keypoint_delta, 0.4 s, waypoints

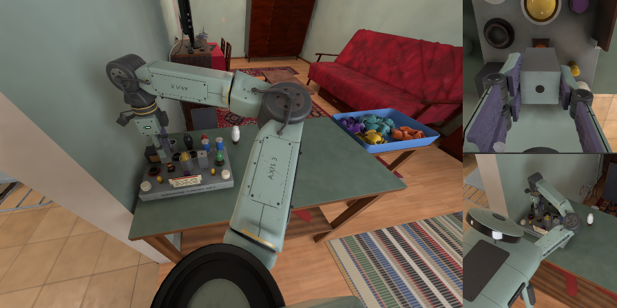R -239 371 391, -1 100 0, 19 1 -98, 34. Base. Camera 530, 0 71 70, 100 0 0

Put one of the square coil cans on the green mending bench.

R504472497502501494500501504 B500500500
